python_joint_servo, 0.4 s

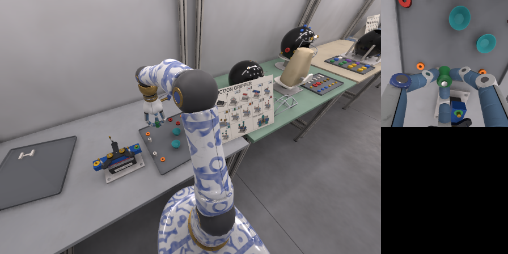R joints 14 25 19 90 -8 67 -153, 541 3 141, 0 0 -100, -94 34 0, 19, tips 0 -18 146, 15 8 146, -15 9 146. Torso joints 513. Base. Head -30 47. Camera 9 111 657, 59 -34 -73, -50 -87 0
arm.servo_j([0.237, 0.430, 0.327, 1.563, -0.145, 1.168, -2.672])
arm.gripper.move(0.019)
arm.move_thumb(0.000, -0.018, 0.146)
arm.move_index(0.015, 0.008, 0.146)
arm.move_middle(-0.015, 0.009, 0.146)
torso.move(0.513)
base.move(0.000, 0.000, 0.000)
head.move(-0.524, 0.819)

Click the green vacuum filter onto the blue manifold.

arm.servo_j([0.138, 0.344, 0.376, 1.648, -0.131, 1.174, -2.538])
arm.gripper.move(0.004)
arm.move_thumb(0.000, -0.008, 0.141)
arm.move_index(0.002, 0.001, 0.139)
arm.move_middle(-0.003, 0.002, 0.139)
